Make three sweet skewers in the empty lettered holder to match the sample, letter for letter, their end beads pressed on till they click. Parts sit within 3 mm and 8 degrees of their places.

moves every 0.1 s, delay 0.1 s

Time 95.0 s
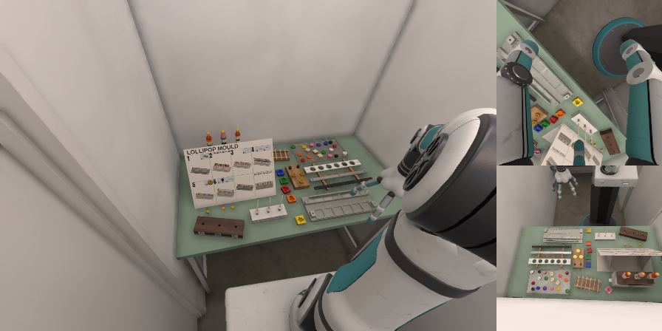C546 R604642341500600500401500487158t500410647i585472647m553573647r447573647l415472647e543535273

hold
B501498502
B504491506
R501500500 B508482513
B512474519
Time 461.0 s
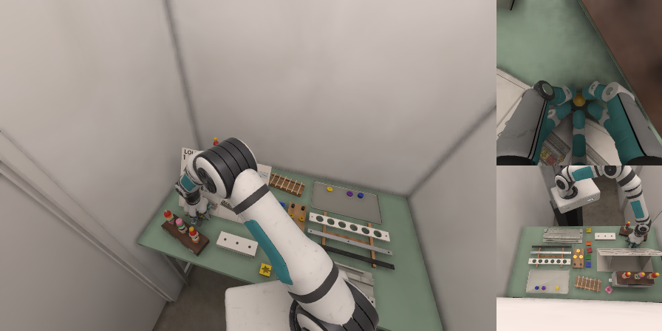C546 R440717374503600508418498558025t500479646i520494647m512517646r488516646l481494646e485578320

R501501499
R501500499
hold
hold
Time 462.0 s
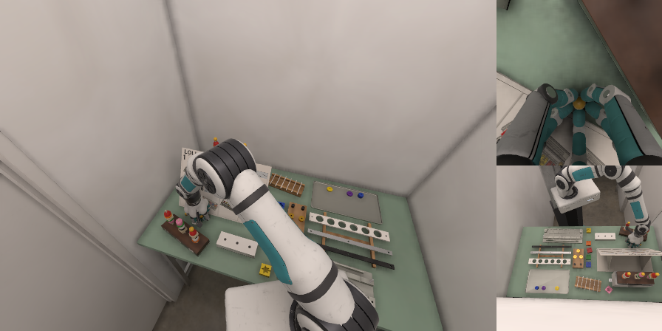C546 R440718374503600508418498558016t500484647i515495647m509513647r490513647l485495647e485578320

Rt500505500i497501500m497496500r502498500l505502500
Rt500502498i495501497m498496497r503497497l504502497
Rt500505496i491503494m495492494r506492494l508503494
Rt500507494i488503492m493490492r507490492l511504492
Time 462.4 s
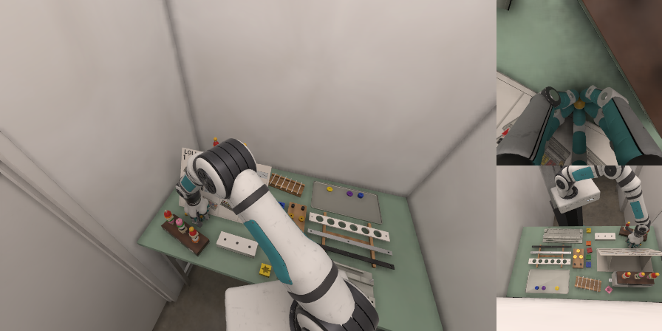C546 R440718374503600508418498558013t500485647i514496647m509512647r491512647l486495647e485578320

Rt500507496m494491494r506491494l510503494
Ri490503494
hold
Ri490504494
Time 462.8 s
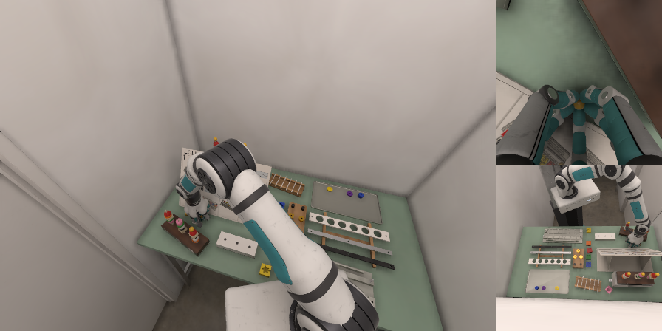C546 R440718374503600508418498558012t500486646i514496646m508511646r492511646l486495646e485578320

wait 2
R501498499
R501496499
R501494499
R501493499
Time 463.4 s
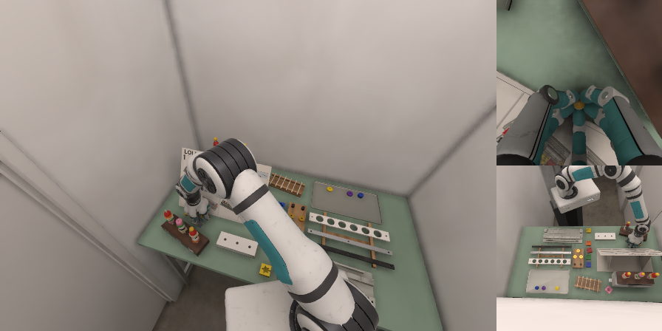C546 R440717374503600508418498558012t500486646i514496646m508511646r492511646l486495646e485578320

R501493499
R501494499
hold
hold
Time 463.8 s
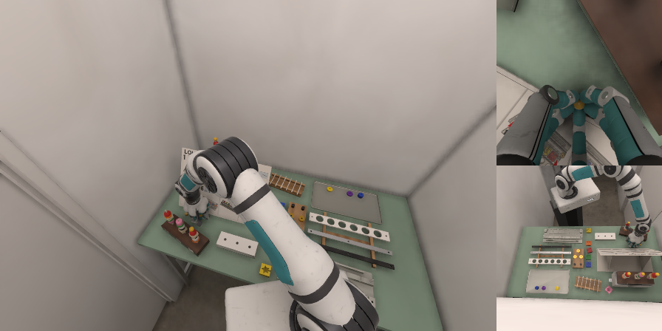C546 R440715374503600508418498558012t500486646i514496646m508511646r492511646l486495646e485576319

hold
R501495500
R501491499
R501485499
R501479499
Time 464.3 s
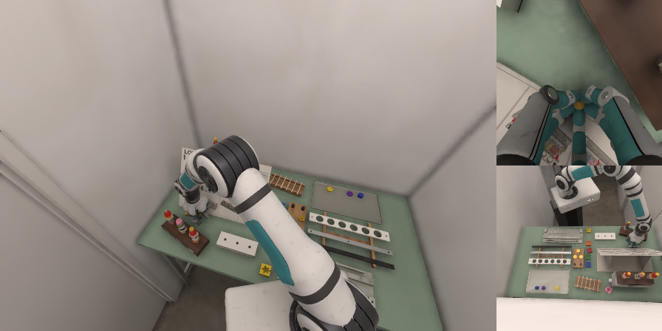C546 R440712374503600508418498558012t500486646i514496646m508511646r492511646l486495646e486574318

R501471499
R502466499
R501461499
R501459499
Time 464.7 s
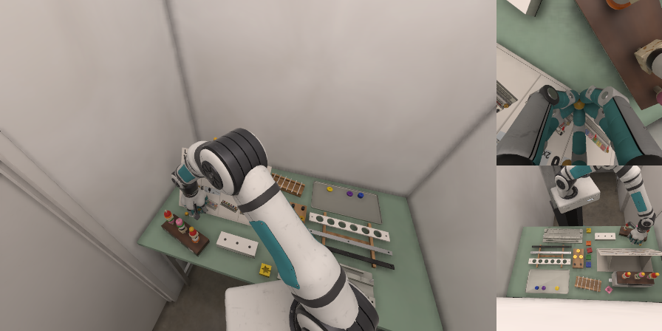C546 R440698374502600508418497558012t500486646i514496646m508511646r492511646l486495646e490566314

R501458498i490503494r505492495
R500458497
R496460493
R492463487
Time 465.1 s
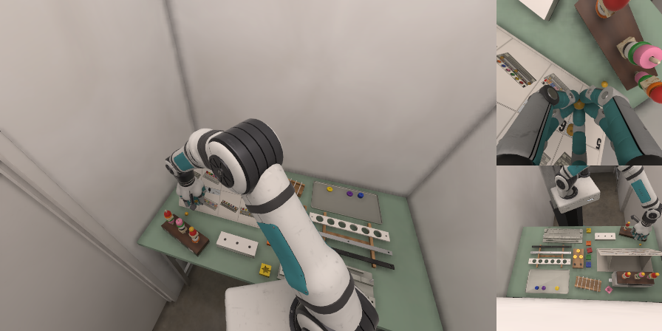C546 R439681372502600508418497558012t500486646i514496646m508511646r491511646l486495646e495558308

R487472478
R483482471
R481492468
R482497469
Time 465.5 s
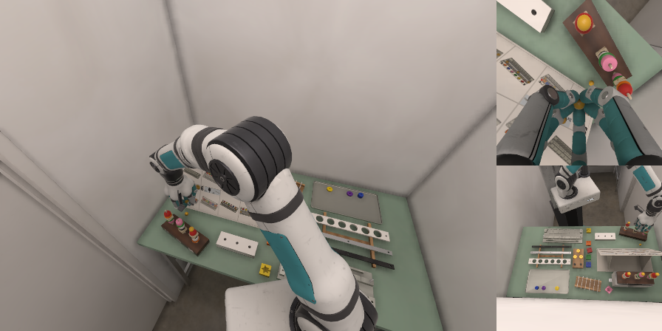C546 R432672362503600508418498558012t500486646i514496646m508511646r491511646l486495646e495554301

R485498474
R489497480
R493498486
R497498491
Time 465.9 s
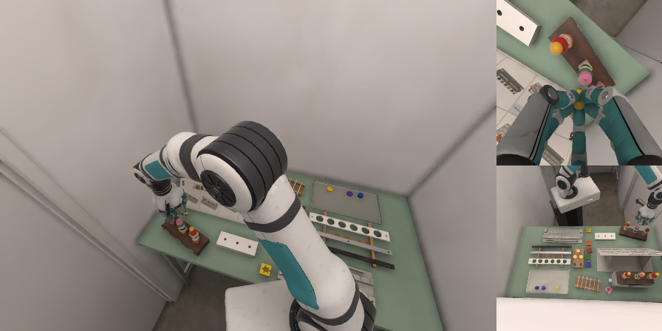C546 R426672353503600508418498558012t500486646i514496646m508511646r491511646l486495646e493553297

R499499495499500500500
R501499498
hold
hold
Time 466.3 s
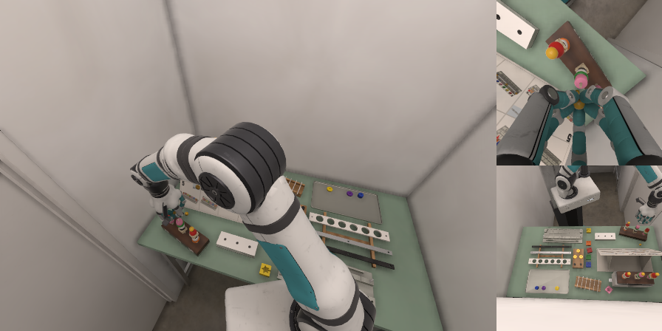C546 R426672352503600507418498558012t500486646i514496646m508511646r491511646l486495646e493553297

R501500499
R501502499
R501505499
R501508499
R501509499i490503495l509505495
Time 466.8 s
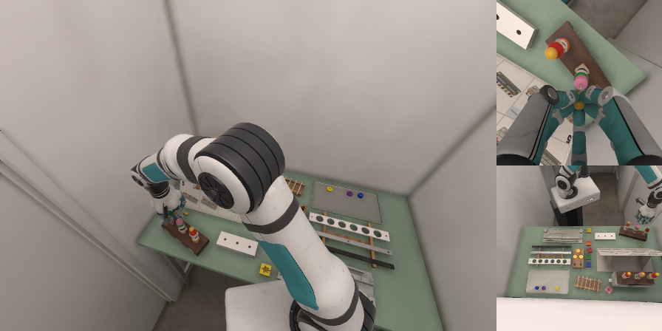C546 R426674352503600507418498558012t500486646i514496646m508511646r491511646l486495646e492554298

R501508499
R501507499
R501506499
R501505499
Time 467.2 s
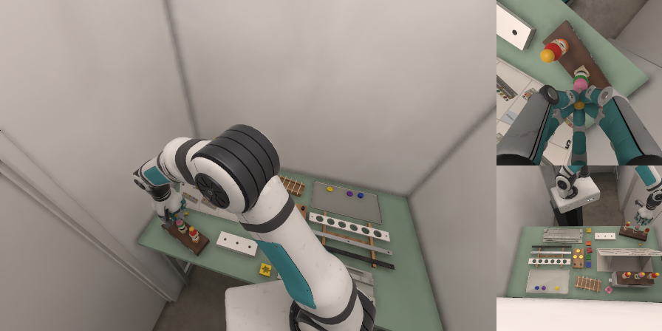C546 R426678352503600507418498558012t500486646i514495646m508511646r491511646l486496646e491555299

R501504499
R501504500
R501503500m494491494r504492495l510504494
R502502499
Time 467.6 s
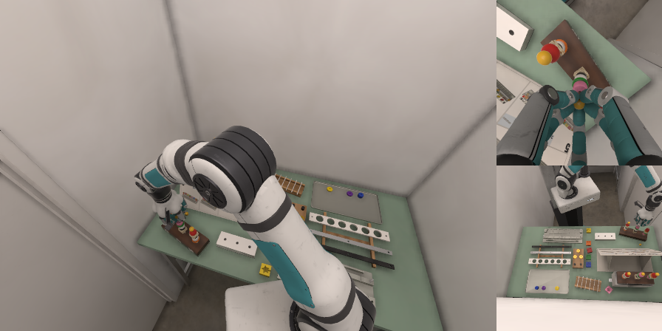C546 R426680352503600507418498558012t500486646i514495646m508511646r491511646l486496646e490556299

R502502499
hold
R501500499
hold
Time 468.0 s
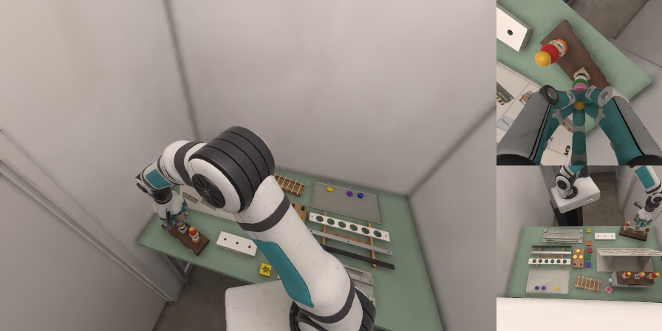C546 R426681352503600507418498558012t500486646i514496646m508511646r491511646l486495646e490557299

hold
R501498499
R501497499
hold
R501498498
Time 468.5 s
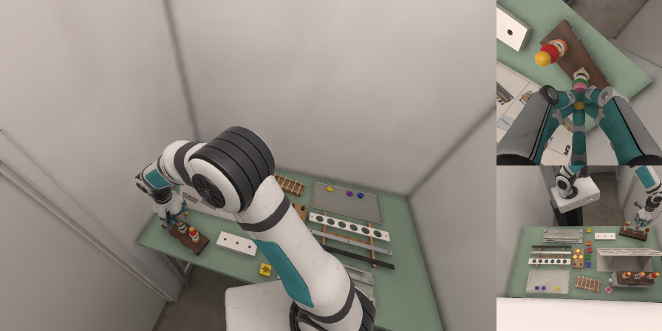C546 R426681352503600507418498558012t500486646i514496646m508511646r491511646l486495646e490557299

R502499498
R502500499
R501501499
hold
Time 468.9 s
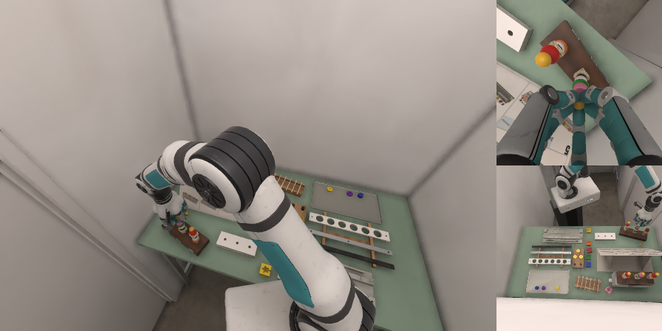C546 R426681352503600507418498558012t500486646i514496646m508511646r491511646l486495646e490557299

hold
hold
Rt500511494i484506490m490486490r509487492l517505490
Rt500517490i476508483m486479483r514481485l524508483
R501500499t500517489i475508482m485479482r514480484l525508482
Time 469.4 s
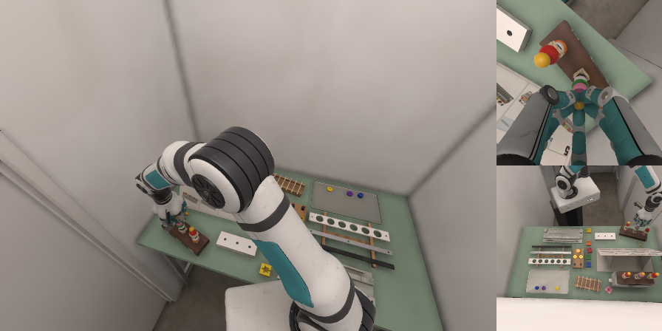C546 R426681352503600507418498558011t500486646i513496646m508511646r492511646l487495646e490557299

R501501499l524509482
R501502499m486479482
R501502500
R501502500
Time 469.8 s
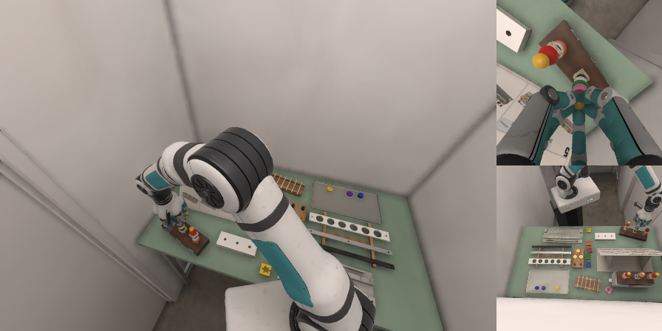C546 R426682352503600507418498558010t500487645i513496646m507511646r492511646l487495646e489557300

R501502499
R502502499
R502503499
R502503499
hold
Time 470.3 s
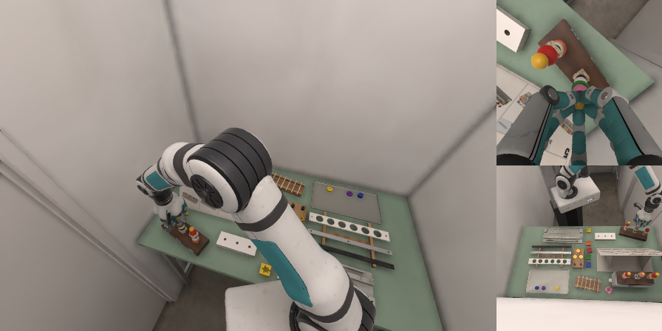C546 R425683352503600508418498558010t500487645i513496646m507511646r492511646l487495646e489558300

hold
R502504499
hold
R502505499500500500500
hold
Rt500516490m487478482l523510482
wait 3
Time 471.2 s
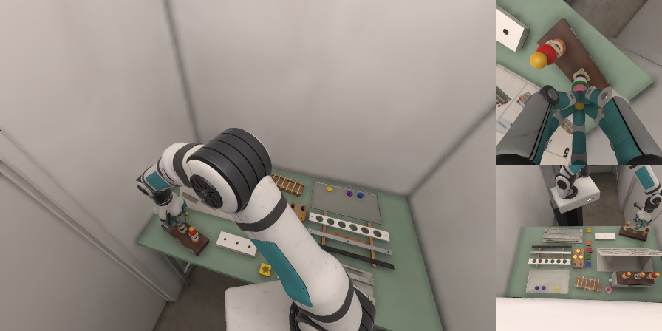C546 R425683352502600508418497558010t500487645i513496646m507511646r492511646l488496645e489558300

R503503498
R503502499
R502500499
R502499499
R502498499
R502496499
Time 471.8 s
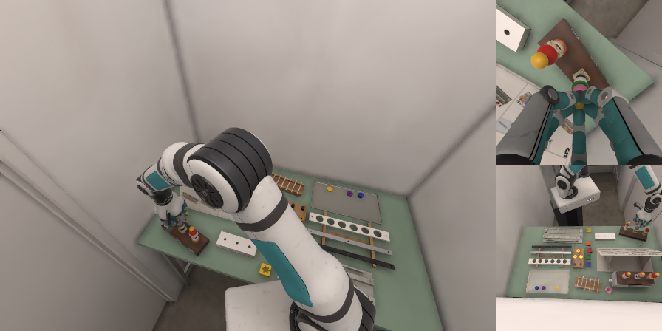C546 R426683352503600508418498558010t500487645i513496646m507511646r492511646l488496645e489557300

hold
R501496499
hold
Rm488478482r514481483l523510483
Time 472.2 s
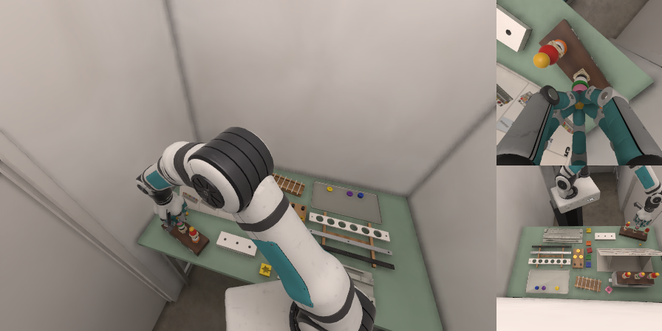C546 R426682352503600508418498558010t500487645i513496646m507511646r492511646l488496645e490557299

hold
hold
hold
hold
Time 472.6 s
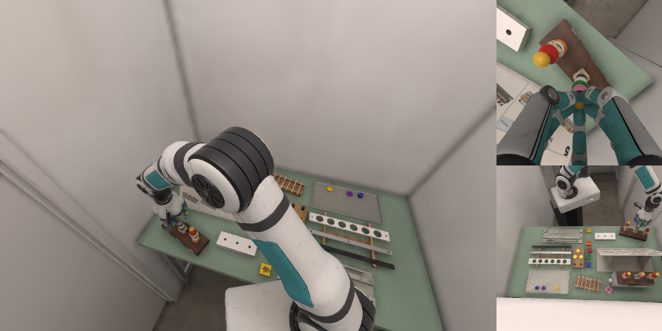C546 R426682352503600508418498558010t500487645i513496646m508510645r493511645l488496645e490557299

R501500499
R501501499
R501502499
R501502499
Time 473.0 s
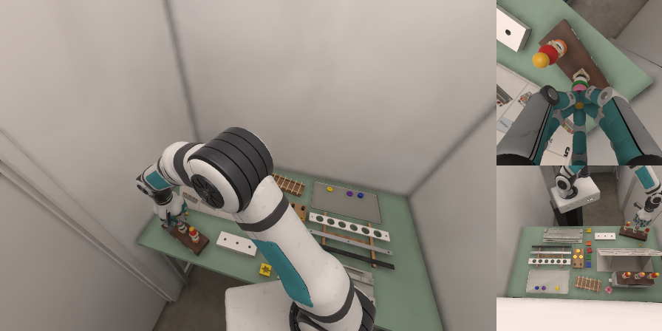C546 R426683352503600507418498558009t500487645i513496646m508510645r493511645l488496645e489557300

hold
R502501499
Ri475509482m487479483r513480485l523509483
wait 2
R501501499500502500500t500513493i478508485m489482486r511483487l520508486
R501500499500504500500t500511494i481507487m490484488r509485489l517507488
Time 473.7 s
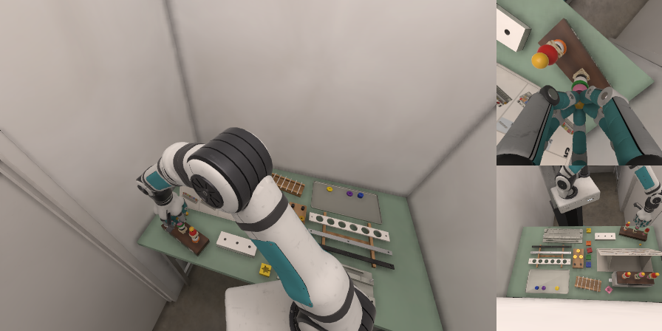C546 R425683352503600508419498558010t500487645i513496646m508510645r493511646l488496645e489557300

R502500499500504500500t500510494i482507488m491485489r508486490l516507489
R502500499500504500500t500509495i483506489m492487491r507487492l514506491
Ri484506489r507488492
Rt500508496i485506490m493488492r506489493l513506492
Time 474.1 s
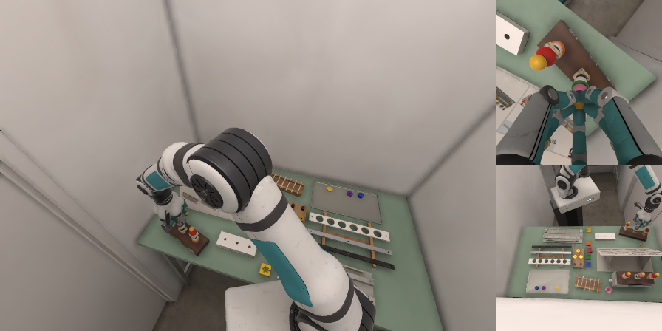C546 R426683352503600508422498563010t500486646i513496646m508511646r492511646l487496646e489557300

hold
Ri486506491m493489492l512505492
Rt500506497i489504494m495491495r504492495l509504495
Rt500502499i496501498m498497498r502497498l503501498
Rt500499500i501500500m501500500r500501500l499500500
hold
Rt500499500m500500499r499500500
Ri501500500m500500499r499500500l499500500
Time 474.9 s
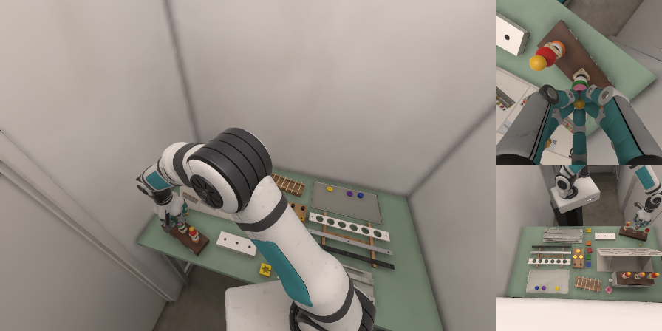C546 R426683352503600508422498563015t500484646i515495647m509512646r491513646l485495646e489557300

Rt500498500i502499500m501502500r498502500l498500500
Ri502499500m501502500
R501500499t500498500l498500500
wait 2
R501496499t500499500r499501500
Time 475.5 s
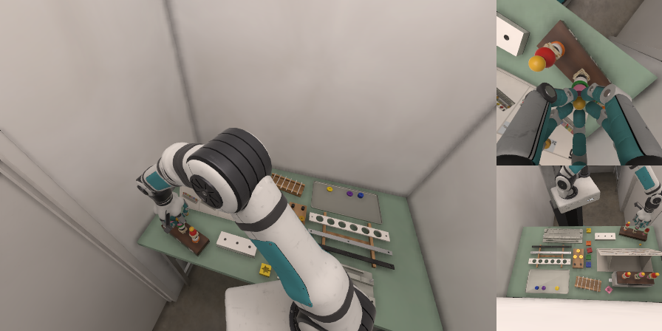C546 R426683352503600507422498563019t500482646i517494647m510514646r490514646l483495646e489558300

R501493499l499499500
R502488499i501500500m501501501
R502485499
R501485499l499500501
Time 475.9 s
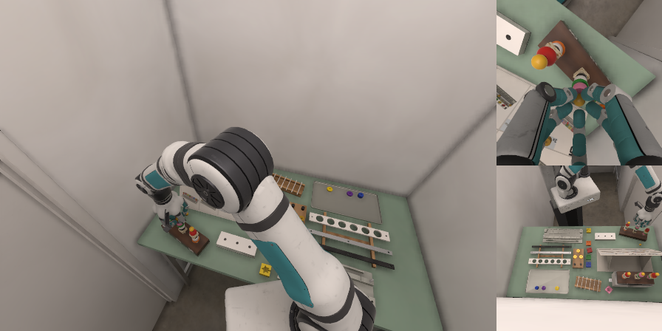C546 R426680352503600508422498563021t500481646i518494647m511515646r489515646l483494646e491556299

R501488499
R501493499
R501497499
hold
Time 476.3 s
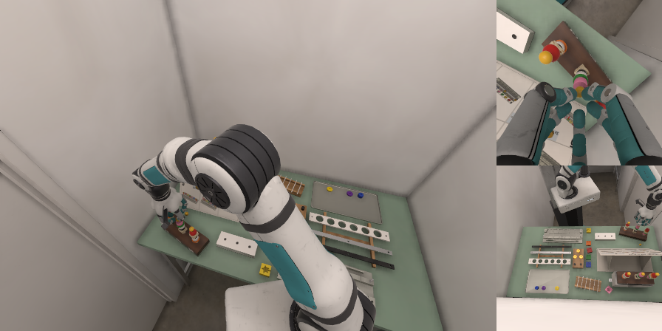C546 R426676352503600508422498563021t500481646i518494647m511515647r489515646l482494647e491555298

hold
R501499502500499500500
R501498506500498500500
R501497512499496501500
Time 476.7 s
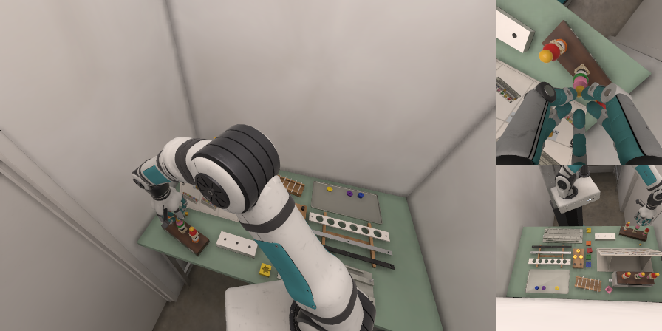C546 R426676353503600507421498561021t500481646i518494647m511515647r489515646l482494647e491555299

R500495518499494501500
R499495524499492501500
R498497528499489501500
R498501531498487502500
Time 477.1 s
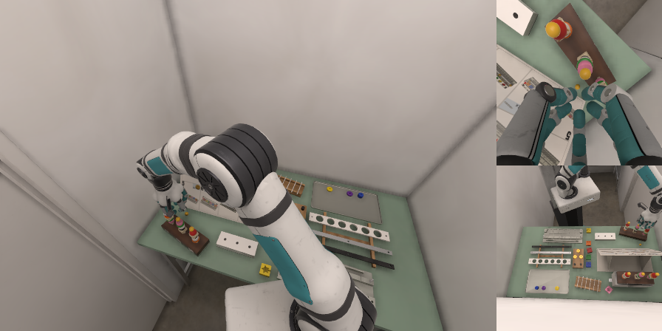C546 R425675363501600506414498551021t500481646i518494647m511515647r489515646l482494647e491558304

R497505532498486502500
R497511531498485502500
R497518527499486502500
R498527521499490502500
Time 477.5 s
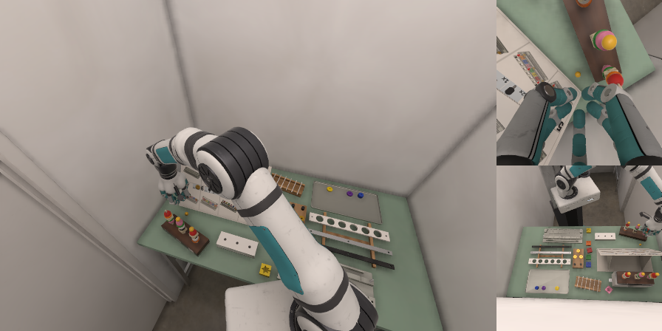C546 R423680376498600502405497532021t500481646i518494647m511515647r489515646l482494647e488567312

R499535514500494501500
R499539507
R500539501
R500535498
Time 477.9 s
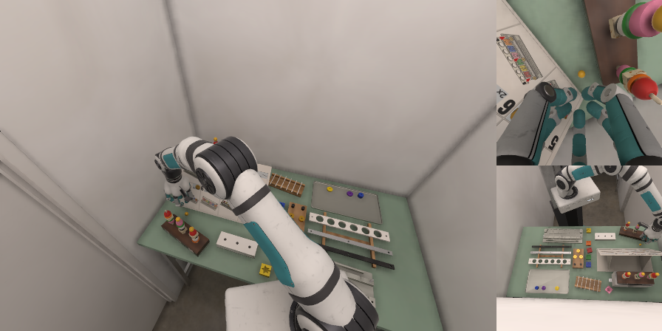C546 R422696380497600501404497527021t500481646i518494647m511515647r489515646l482494647e484577318

R500531497500500501500
R500527496
R500523496
R500518496
